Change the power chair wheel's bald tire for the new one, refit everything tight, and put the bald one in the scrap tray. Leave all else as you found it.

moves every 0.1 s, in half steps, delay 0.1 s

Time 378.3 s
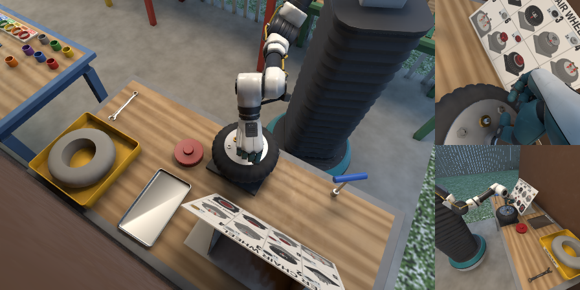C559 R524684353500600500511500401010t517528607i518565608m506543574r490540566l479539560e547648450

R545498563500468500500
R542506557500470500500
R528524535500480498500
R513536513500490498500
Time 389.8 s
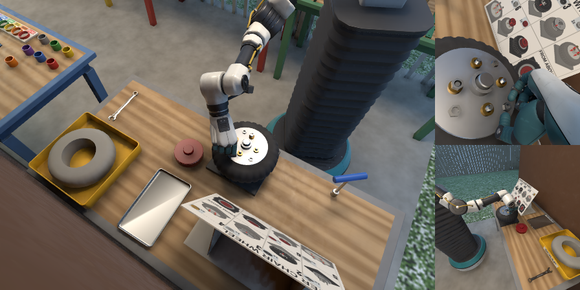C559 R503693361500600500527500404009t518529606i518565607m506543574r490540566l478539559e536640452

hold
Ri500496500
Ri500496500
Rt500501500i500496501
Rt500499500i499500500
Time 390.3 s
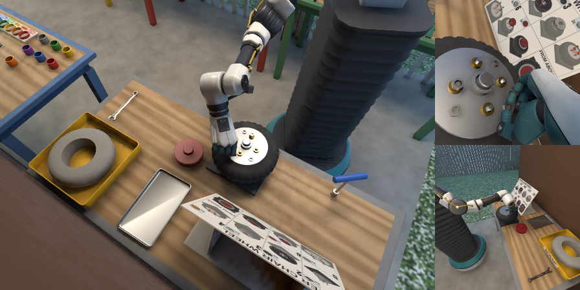C559 R503693361500600500527500404002t518533606i518559607m506543574r490540566l478539559e536640452

Rt500501499i500499499m500500498r500500498l501500498
Rt500502498i500498498m500500497r500500497
Rt500504498i500496499l501500497
R502496500m500500497r500500497l501500497
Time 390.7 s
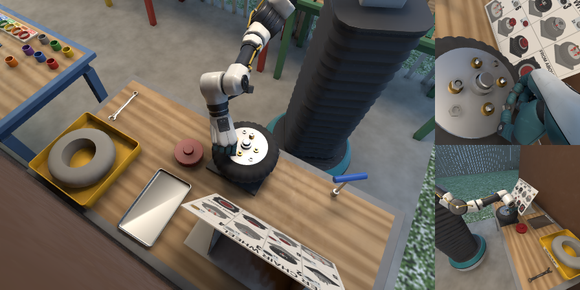C559 R503693361500600500527500404002t518534605i518559607m506543572r490540564l479539558e536640452

R504492502m500500497r500500497
R504490502m500500497l500500498
R502484502i501496498m500500497r500500497l500501498
R502480500m500500497
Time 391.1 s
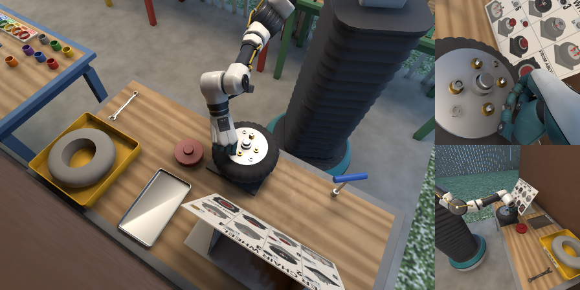C559 R503693361500600500527500404001t518534606i518558608m507543569r490540561l479539555e535640452

R504478500
R508472497500496500500t500503499m500501498r500501499l500501499
R517470490500490500500
R533478477500480500500
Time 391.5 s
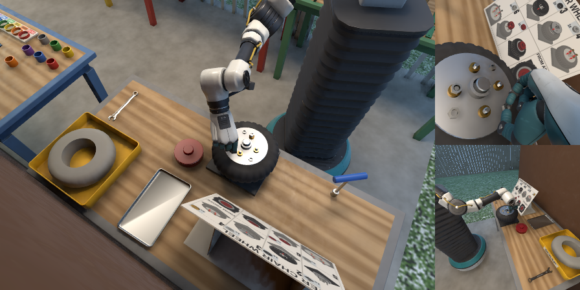C559 R504688361500600500529500404002t518534606i519558608m507544566r490540559l479540553e535639452

R546490469500474500500m500500499r500501499l500501499
R539500472500478500500
R526506481500484500500
R511504493
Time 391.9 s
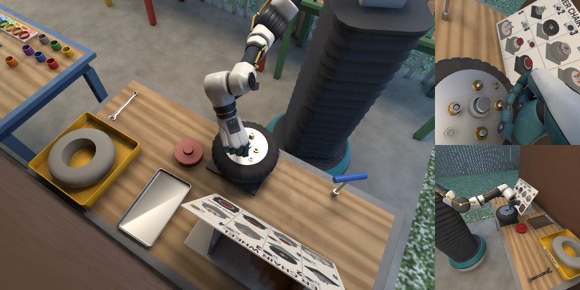C559 R512687355500600500544500410002t518534606i519558608m507544565r490541558l478542552e539639443

R504498500
hold
hold
hold
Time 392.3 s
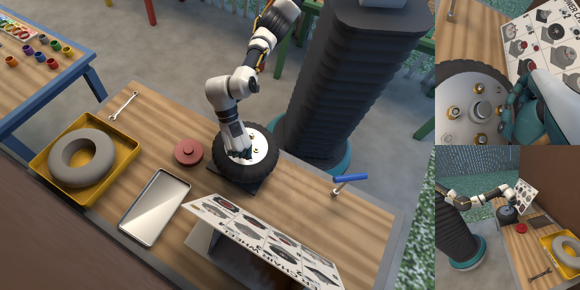C559 R512688354500600500546500411002t518534606i519558608m507544565r490541558l478542552e539639443

hold
R504498502
hold
R504498502
R502500502
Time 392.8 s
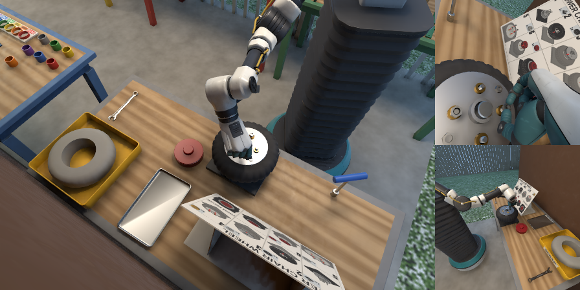C559 R513688354500600500546500411002t518534606i519558608m507544565r490541558l478542552e540639443

hold
R502500502
hold
R502500502
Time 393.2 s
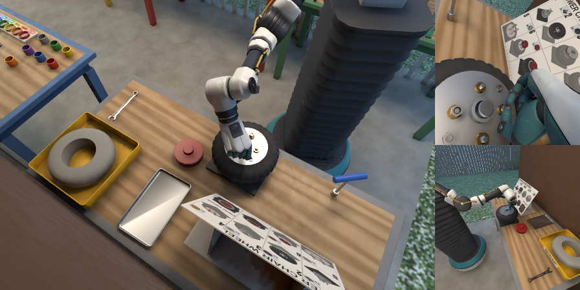C559 R512689354500600500546500411002t518534606i519558608m507544565r490541558l478542552e540639443

R502500502
R502502504
R502500504
hold
hold
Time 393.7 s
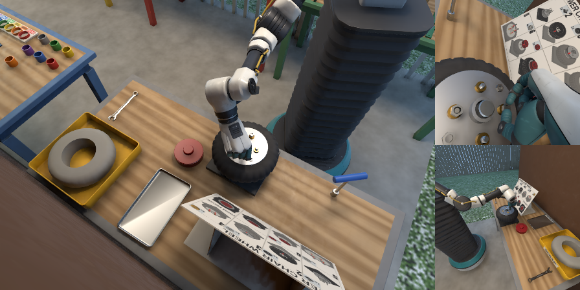C559 R512689354500600500546500411002t517534606i518558608m507544565r490541558l478542552e540639443

Rt500501500i500498499
Rt500501500i500499500
Rt500498500i500502500
Rt500495500i500504500
Rt500493501i499507500m500500502r500500502l500500501
Rt500496501i499507500m500499505r500500503l500498504
Ri499504500m500500506r500499503l500499503
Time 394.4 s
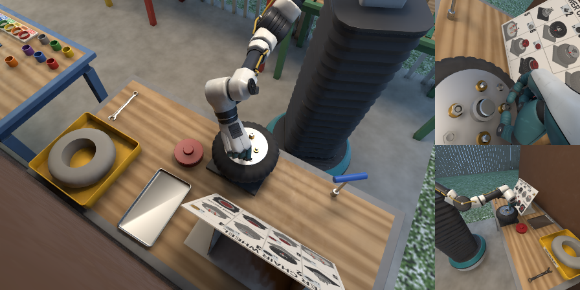C559 R512690355500600500546500411010t517529606i518564608m507544566r490541559l478542553e540639443

Ri500501500m500500506l501498505
Rm500500505r500500502l501499504
Rr500500502
Rr500500502
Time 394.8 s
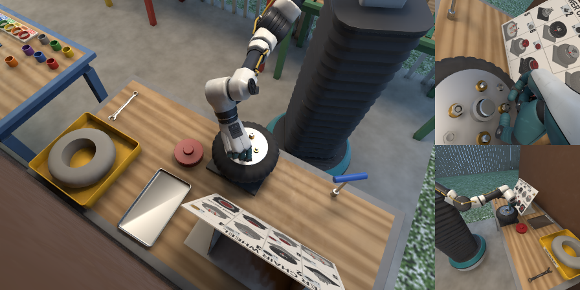C559 R512690355500600500546500411011t517528607i518566608m507544574r490541563l479539559e540639443

R502494500r500500502l500500501
Rr500500502
Rr500500502
hold
Rr500500501
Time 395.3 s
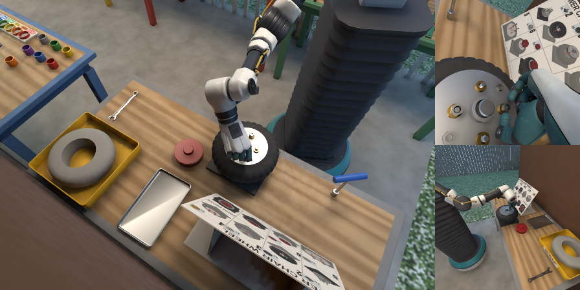C559 R512690354500600500546500411011t517528607i518566608m507544574r490541565l479539559e540639443

hold
R504496504
hold
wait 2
R504478500500508500500
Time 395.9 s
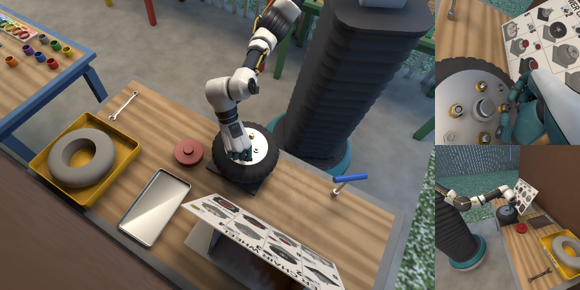C559 R512689355500600500545500411011t517528607i518566608m507544574r490541566l479539559e540639443

R506464499500518500500
R510470497500536502500
R514486498500554502500
R517496496500562500500
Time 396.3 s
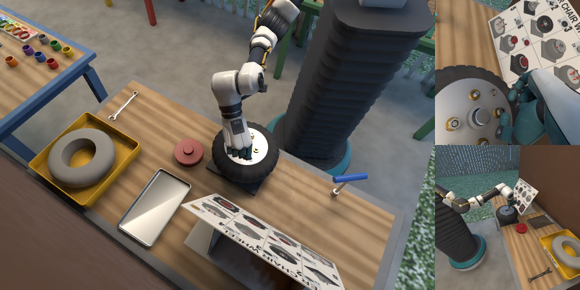C559 R514685354500600500521500402011t517528607i518566608m507544574r490541566l479539559e541643448

R515498494500562500500
R515498494500562500500
R515496494500562500500
R515498494500562500500
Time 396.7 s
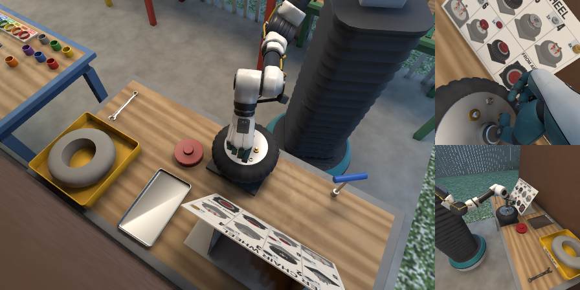C559 R516685352501600500475500403011t517528607i518566608m507544574r490541566l479539559e550650449

R515498494500562502500
R515498496500562502500
R514496498500562502500
R515500496502562500500
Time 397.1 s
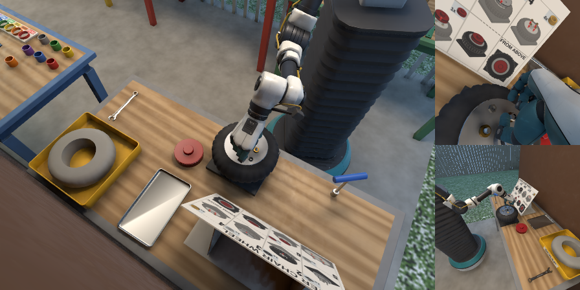C559 R519685351500600499430499429011t517528607i518566608m507544574r490541566l479539559e562653444

R515506494502560500500
R510520497502540500500
R506530501500520500500
R502522502500508500500
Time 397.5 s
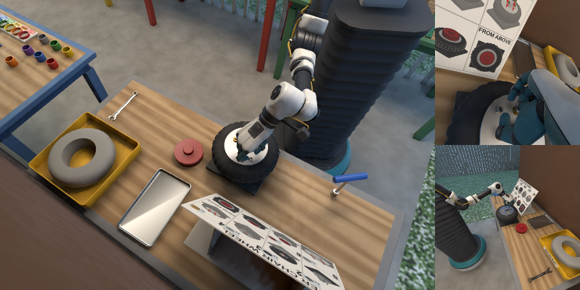C559 R521690350500600500414500449011t517528607i518566608m507544574r490541566l479539559e569653438

hold
hold
hold
R504502500
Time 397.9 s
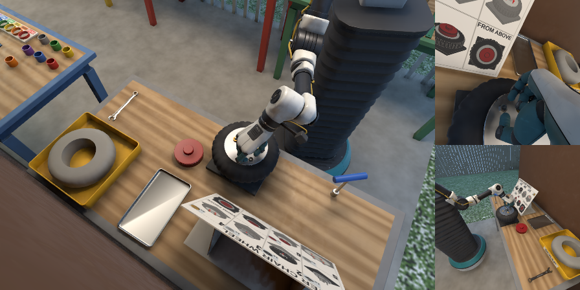C559 R521690350500600500414500449011t517528607i518566608m507544574r490541566l479539559e570653438

R504508500
R504510500
R504508502
R502504502
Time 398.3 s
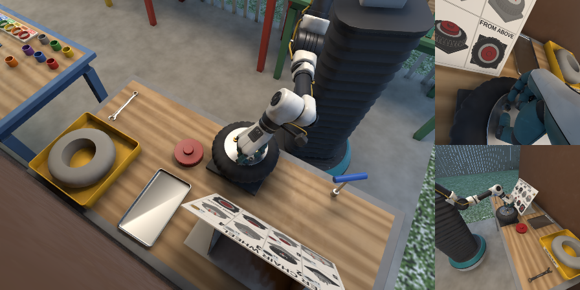C559 R521693350500600500414500449011t517528607i518566608m507544574r490541566l479539559e570653438

R502500500
hold
hold
Rt500505500i500496501
hold
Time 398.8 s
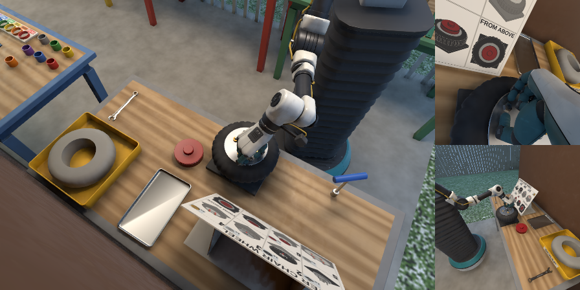C559 R521693350500600500414500449010t517529607i518565607m507544574r490541566l479539559e570653438

Ri500495501
R502500502i500495500
Rt500501500i500495500
Rt500497500i501495500
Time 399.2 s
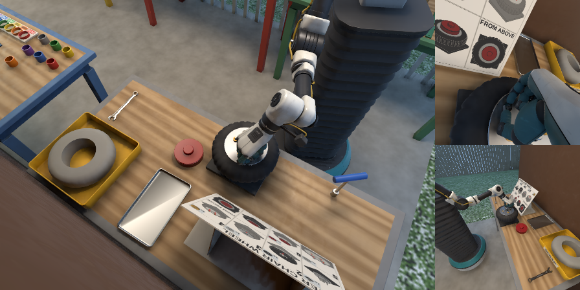C559 R521693350500600500414500449003t517533607i518559608m507544574r490541566l479539559e570653438

Rt500499499i500499500
R504498502t500502498i500498499m500500498r500500498l500500498
R504496502t501504498m500500497r500500497l501500497
R502492502t501505499i501497499m500500497
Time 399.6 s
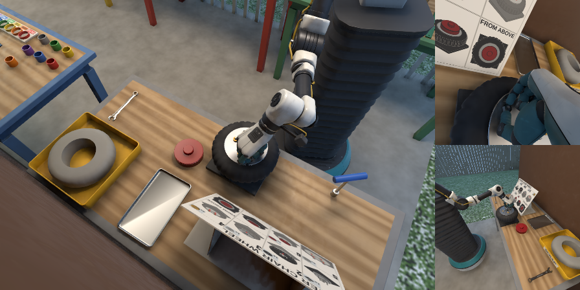C559 R521693350500600500414500449002t517533606i518558608m507544572r490541564l479539558e570653438

R500486502m500500497r500500497l501501497
R500482500i501496498m500500497r500500497
R500478500m500500497l500500498
R502474502500494502500t500504498m500500497r499500497l500500498
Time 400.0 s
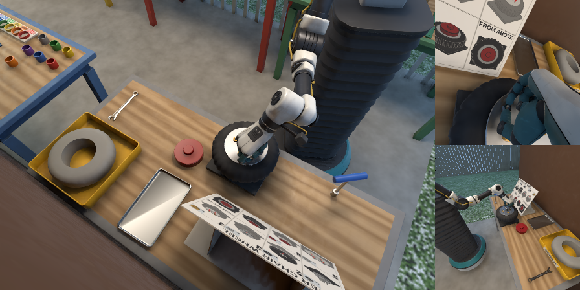C559 R521690350500600500414500449002t518534606i519558608m507544568r491540560l479540555e570653437

R505468507500482502500m500500497
R509472513500464500500
R510484517500450500500m500501498r500501499l500501499
R512494521500440500500
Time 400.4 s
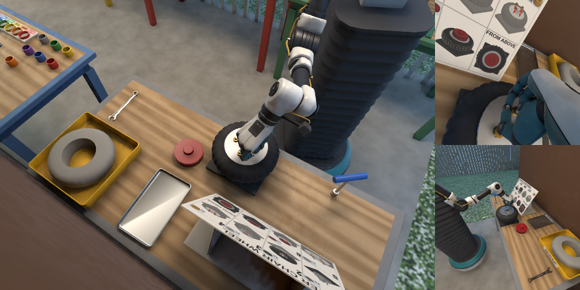C559 R522686352500600500429500430002t518534606i519558608m507544565r490541558l479540553e566654443

R512496521500436500500
R512496519500436498500i500495498r500501499
R512496519500438498500
R510498517498444500500
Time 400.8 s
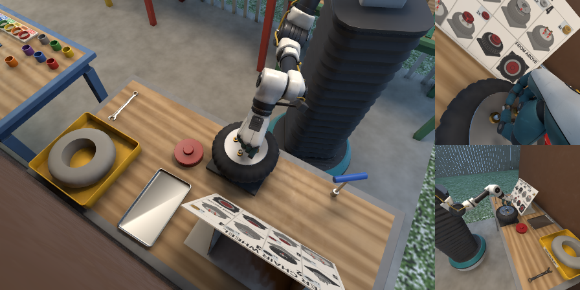C559 R524686356499600500473500404002t518534606i518558608m507545565r490542558l478541553e556654453

R509504513498456500500
R507508509500472498500
hold
R502498502
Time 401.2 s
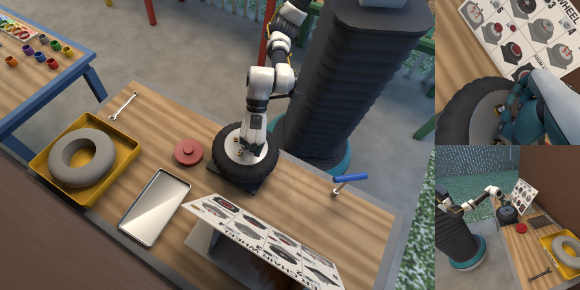C559 R525687358500600500490500400002t518534606i518558608m507545565r490542557l478541553e551653457

hold
hold
R502498500
R502500498
R502502498
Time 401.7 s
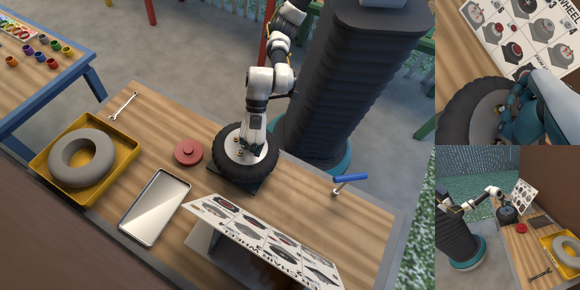C559 R525688358500600500490500400002t518534606i518558608m507545565r490542557l478541553e551653456

hold
R504498502
hold
hold
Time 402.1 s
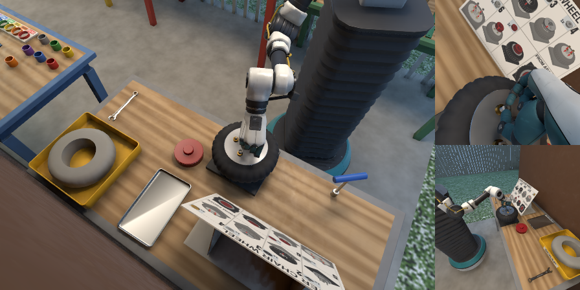C559 R525688358500600500490500401002t518534606i518558608m507545565r490542557l478541553e551653457

R502496500t500503499i501495497
hold
hold
R502498500
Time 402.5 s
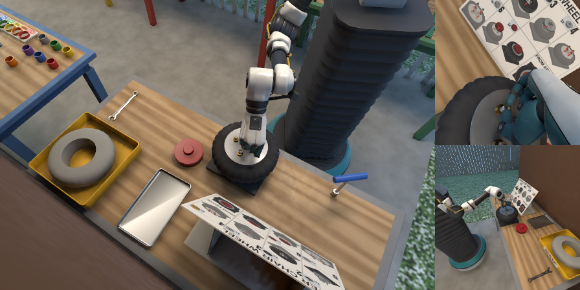C559 R525688358500600500490500401002t518534606i518558608m507545565r490542557l478541553e551653456

hold
R502496500
hold
R502496500
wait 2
R504498500
hold
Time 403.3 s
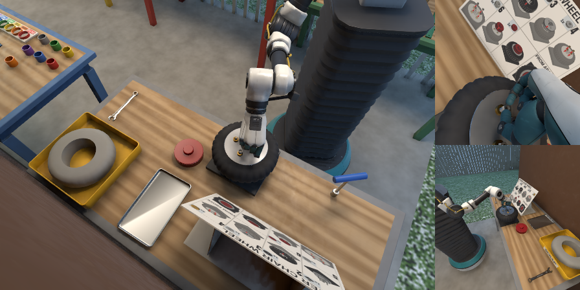C559 R525688357500600500490500401002t518534606i518558608m507545565r490542557l478541553e551653456

R504498500
R504500500
hold
R502500500
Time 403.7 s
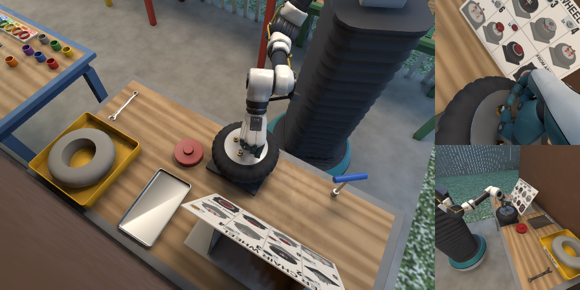C559 R526689357500600500490500401002t518534606i518558608m507545565r490542557l478541553e552653456

R504500502
R504500502
R504500500
hold
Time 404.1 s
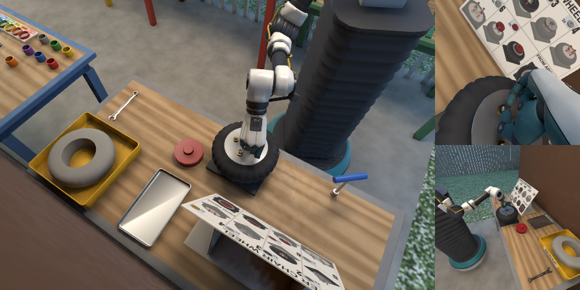C559 R526689357500600500490500401002t518533607i518557608m507545565r490542557l478541553e552653456

hold
Rt500502500i500498499
Rt501500500i500499500
Rt500498500i500502500
Rt500495501i499505500
Rt500493501i499509500m500499502r500500502l500500502
Rm500499505r500498503l501498503
Rt500499499i500504500m500499507r500499506
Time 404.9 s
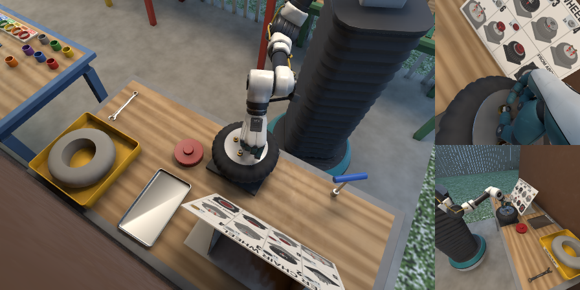C559 R526690357500600500490500400012t518527608i518565608m507544567r490541559l478540554e552653456

Rm500500506l501498503
Rm500500504r500500504
Rm499500503l500500502
Rr500500502l500500502
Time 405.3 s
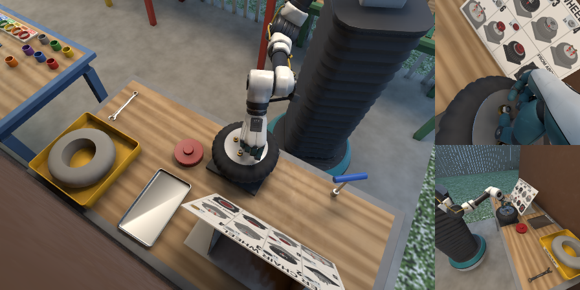C559 R526690357500600500490500401012t518528606i518566608m506543574r490540564l479539558e552653456

hold
hold
R501480506500506500500r500500501l500501501
R497464512500516500500
R492470521500536500500
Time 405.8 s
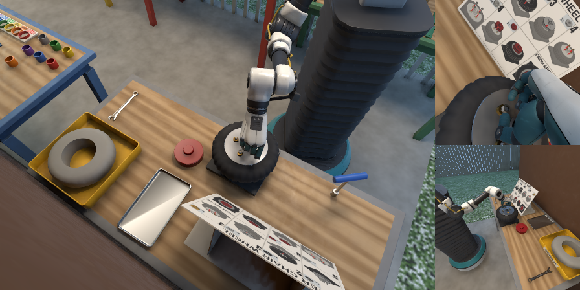C559 R525685359500600500481500402011t518528606i518566608m506543574r490540566l479539559e552653457

R489486531500552500500
R490496535500560502500
R490498535500562502500
R488498533500562500500
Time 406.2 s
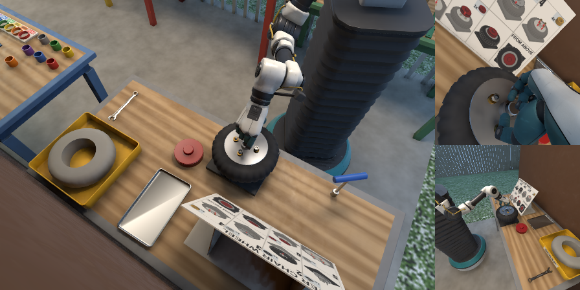C559 R522685366500600499441499420011t518528606i518566608m506543574r490540566l479539559e556656461

R486500533502564500500
R486498533502562500500
R486496533502562500500
R486500533502562502500
